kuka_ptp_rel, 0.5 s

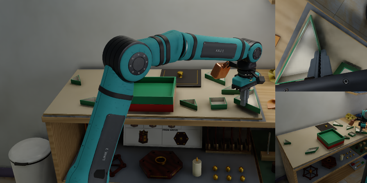R joints 30 20 86 0 74 -92, 745 -392 846, 0 0 -100, -88 47 0, 2. Camera -607 -611 1556, 80 42 -43, 43 -90 -6

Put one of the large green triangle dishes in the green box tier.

PTP_REL {A1 -2.06, A2 -3.13, A3 -2.63, A4 -0.03, A5 5.75, A6 2.08}
GRIP(0.0)
